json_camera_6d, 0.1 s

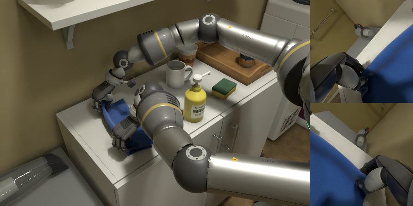R -186 26 1015, 1 77 64, -88 30 -36, 1, tips 13 35 102, 19 49 105, 4 47 104, -10 43 102, -23 44 92. L -99 131 888, 1 77 64, 88 -31 36, 4, tips 16 -35 102, 19 -52 106, 3 -51 105, -11 -45 103, -23 -46 92. Camera 696, -1 -77 -64
{"right": {"position": [-0.186, 0.026, 1.015], "rotation": [0.468, 0.562, -0.682, -0.884, 0.305, -0.356], "gripper": 0.001, "thumb": [0.013, 0.035, 0.102], "index": [0.019, 0.049, 0.105], "middle": [0.004, 0.047, 0.104], "ring": [-0.010, 0.043, 0.102], "little": [-0.023, 0.044, 0.092]}, "left": {"position": [-0.099, 0.131, 0.888], "rotation": [-0.470, -0.561, 0.682, 0.883, -0.307, 0.356], "gripper": 0.004, "thumb": [0.016, -0.035, 0.102], "index": [0.019, -0.052, 0.106], "middle": [0.003, -0.051, 0.105], "ring": [-0.011, -0.045, 0.103], "little": [-0.023, -0.046, 0.092]}}

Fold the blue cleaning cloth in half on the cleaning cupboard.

{"right": {"position": [-0.191, 0.031, 1.014], "rotation": [0.468, 0.563, -0.681, -0.884, 0.305, -0.355], "gripper": 0.000, "thumb": [0.015, 0.052, 0.095], "index": [0.017, 0.036, 0.100], "middle": [0.003, 0.042, 0.102], "ring": [-0.010, 0.043, 0.102], "little": [-0.023, 0.044, 0.092]}, "left": {"position": [-0.104, 0.137, 0.887], "rotation": [-0.470, -0.561, 0.681, 0.883, -0.307, 0.355], "gripper": 0.000, "thumb": [0.015, -0.051, 0.095], "index": [0.017, -0.037, 0.101], "middle": [0.004, -0.045, 0.103], "ring": [-0.011, -0.045, 0.102], "little": [-0.023, -0.046, 0.092]}}
